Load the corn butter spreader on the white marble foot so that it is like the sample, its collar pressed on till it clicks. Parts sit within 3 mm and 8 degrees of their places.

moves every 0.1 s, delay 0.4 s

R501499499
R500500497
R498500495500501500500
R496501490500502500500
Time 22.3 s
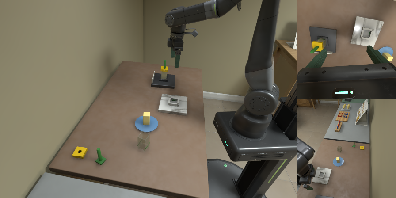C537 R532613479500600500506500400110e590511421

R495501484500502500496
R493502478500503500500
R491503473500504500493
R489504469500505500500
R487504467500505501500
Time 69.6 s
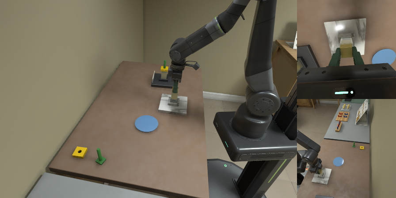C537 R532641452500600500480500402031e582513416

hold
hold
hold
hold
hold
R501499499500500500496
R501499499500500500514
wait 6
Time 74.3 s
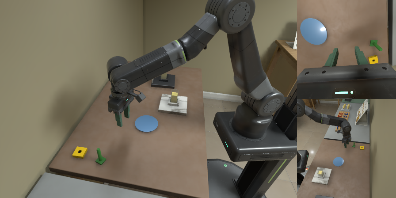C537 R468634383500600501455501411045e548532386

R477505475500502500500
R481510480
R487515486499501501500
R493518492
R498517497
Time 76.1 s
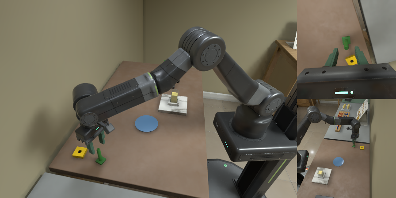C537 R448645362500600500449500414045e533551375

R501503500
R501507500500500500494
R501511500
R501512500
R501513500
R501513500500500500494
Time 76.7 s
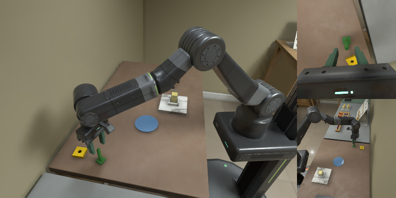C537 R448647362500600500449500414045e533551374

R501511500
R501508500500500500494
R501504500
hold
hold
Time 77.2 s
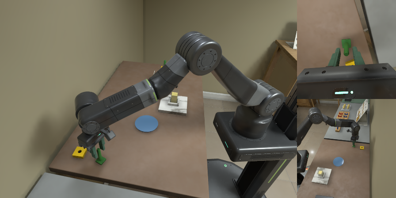C537 R448654361500600500449500414033e531554374

R501499501500500500494
hold
R501499501500500500494
hold
R501499501500500500495
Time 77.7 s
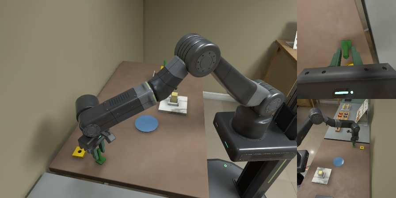C537 R448655361500600500449500414021e530555373

hold
hold
hold
R501499500500500501495
hold
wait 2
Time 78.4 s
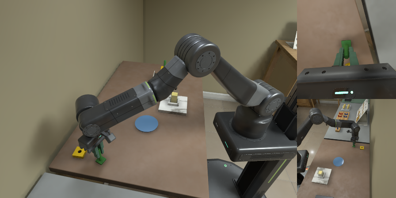C537 R448655361500600500449501414014e530555373

R501496501
R501493501
R501488501
R501483501
R501477501
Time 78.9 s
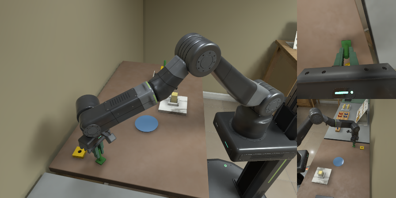C537 R448655361500600500449500414013e531555373

R501473501
R502469503
R505468505
R511469511500499499500
R517473518500498499500
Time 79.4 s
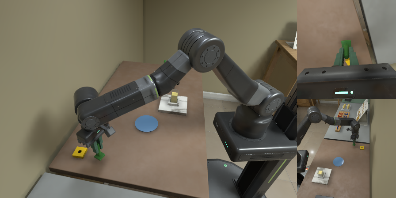C537 R448646361499600500449500414013e533552374

R522481524500497500500
R526489528500497500500
R527494529500497500500
R527495529500497500500
R527495530500496500500
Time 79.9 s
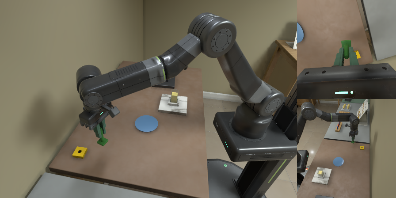C537 R455630369500600500452500412013e542539380

R528496530500496499500
R528496529500497499500
R527495528500497500500
R527495528500497500500
R527496528501497500500
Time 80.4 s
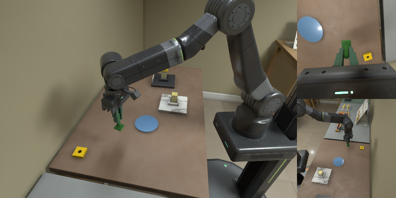C537 R470628385500600500458500409013e553528389

R527496529501496500500
R528495529500496500500
R528496530500497500500
R528496530500497500500
R527496529500496499500
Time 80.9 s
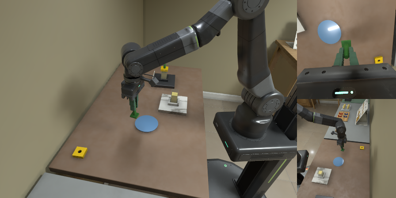C537 R484626400500600500464500407013e564520396

R527496528501496499500
R527496528501497500500
R527495528500497500500
R528495529500497500500
R528495529501497500500
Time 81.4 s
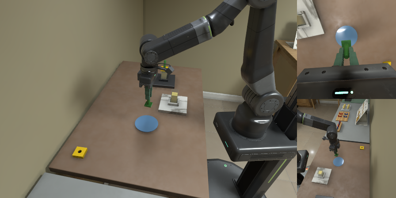C537 R499624417500600500471500404013e576514403

R527496528501497500500
R527496528500496499500
R527496528500497499500
R526497527501498500500
R525499526
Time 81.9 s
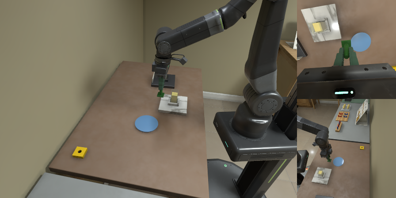C537 R514622433499600500476500403013e587511407

R524502525
R519508520
R514514514
R508516507
R503515503
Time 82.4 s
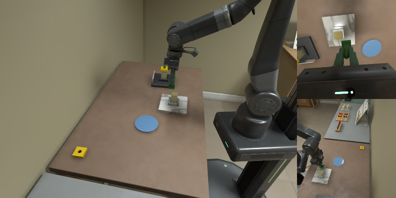C537 R528621448500600500480500402013e594509410

R500511500500500500500
R501507499
R501503499
hold
hold
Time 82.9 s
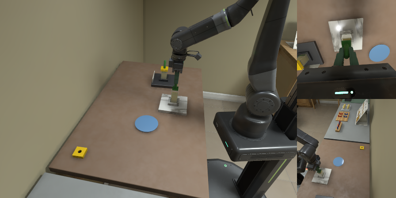C537 R532629452500600500480500402013e591510413

hold
hold
R500500499
R500500498
hold
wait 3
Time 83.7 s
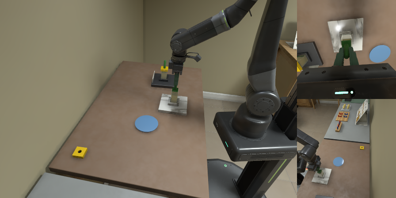C537 R532630452500600500480500402013e590510413

R501501500
R501502499
R500503499
R500503499
R501503500
R501504500
R500504499
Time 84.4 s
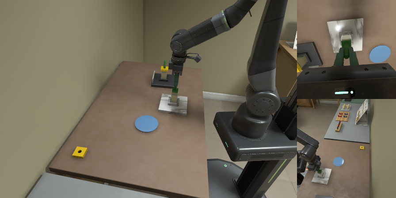C537 R532631451500600500480500402013e590510413

R500504499
R501504500
R501504500
R501504499
R500504499
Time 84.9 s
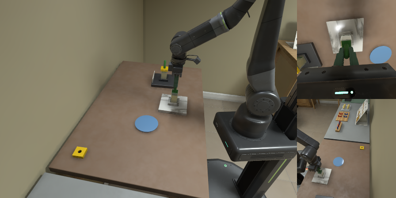C537 R532633451500600500480500402013e588511414

hold
R501501500
R501501500
R501499500
hold
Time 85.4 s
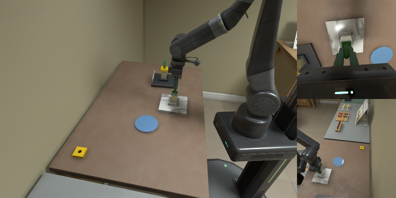C537 R532635451500600500480500402013e586511414

R501500499
hold
hold
hold
R500500500500500500525
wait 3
R501499499
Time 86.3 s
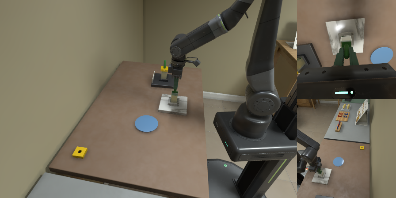C537 R532635451500600500480500402013e586511414

hold
hold
hold
R500497500
R501494500500500500504
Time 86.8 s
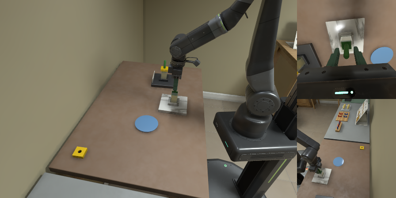C537 R532635451500600500480500402038e586511414

R501490500
R500486499500500500507
R500480499
R500476499500500500505
R498473498
R494472495500500500505
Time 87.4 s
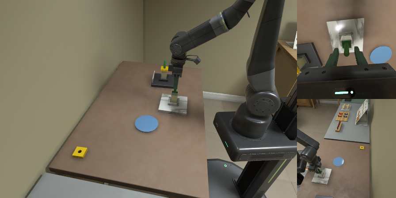C537 R532631451500600500480500402045e589511413

R486479488
R478488482500500500506
R472499478
R470506477500500500506
R470509477
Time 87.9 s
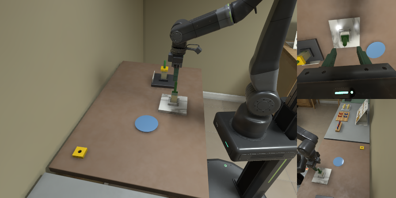C537 R530618450500600500480500402055e596509410

R470509477500499501504
R471509477
R471509477
R471509477
R471508477
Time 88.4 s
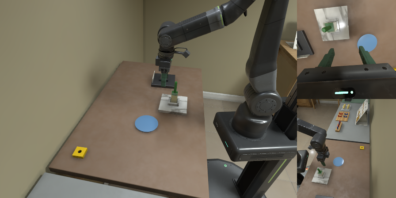C537 R514620438500600501480501402071e587511409

R471508477499499500500
R471508477
R471509477
R471509477
R470509477
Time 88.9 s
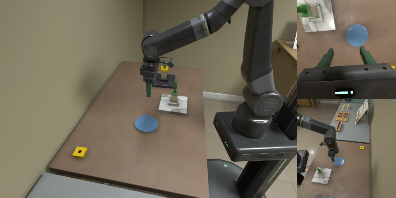C537 R495625424500600500481500402071e571516405

R470509477
R471508477500499501500
R471508476
R471508477
R471508477
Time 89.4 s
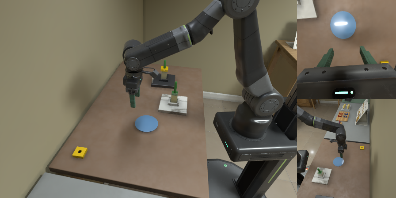C537 R478631411501600500481500402071e557524400

R472508477
R472508477
R471508478500499500500
R471509478
R471510477
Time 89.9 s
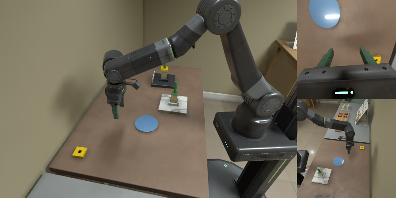C537 R463635399500600500482500402071e546532395

R471509477
R471509477500499501500
R471508478
R472508478
R473508480
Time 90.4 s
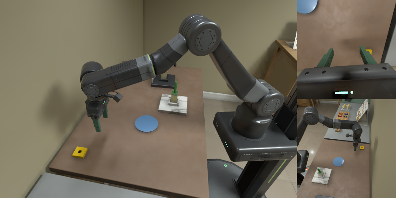C537 R445641385501600500483501401071e531549386

R476511482
R480514484
R486518489
R492520494
R496518497
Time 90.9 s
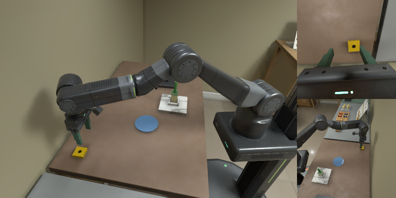C537 R429646374500600501484501401071e520569380

R499515499
R501510501
R502506501
R501502501
hold
